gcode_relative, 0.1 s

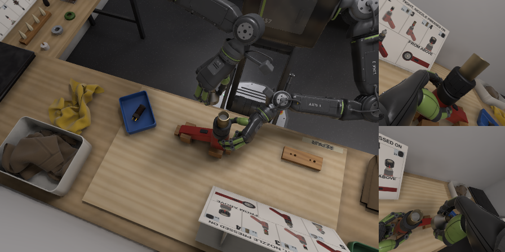R 461 -122 295, -1 0 -100, 79 -61 0, 32, tips 14 22 124, 24 69 126, 6 69 125, -10 42 56, -22 41 51. L 491 -68 128, 28 -90 -34, -96 -30 0, 53, tips 15 -14 124, 23 -80 126, 6 -82 125, -10 -43 56, -22 -42 51. Camera 857 -14 962, -38 -19 -91, -36 93 -4

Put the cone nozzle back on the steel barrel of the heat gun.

T1 G91 G1 X8.2 Y13.3 Z-1.5 A0.0 B0.0 C0.6 S17.4
T1 M100 (thumb) 0.9 -0.7 -0.1
T1 M100 (index) -0.4 -0.5 -1.0
T2 G91 G1 X0.0 Y0.0 Z0.0 A0.0 B0.0 C0.0 S37.9
